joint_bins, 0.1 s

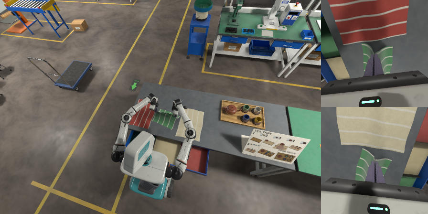R joints 102 13 -98 50 -75 92 -52, 601 -113 933, -1 5 -100, -100 3 1, 3. L joints 108 8 -113 46 -61 87 -59, 608 107 935, 0 -5 -100, 100 -3 0, 3. Torso joints 282. Base. Camera -84 -253 2284, 48 21 -85, 27 -96 -8

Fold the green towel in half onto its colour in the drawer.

131 130 129 131 129 131 130 0 132 129 129 130 129 131 130 0 128 128 128 128
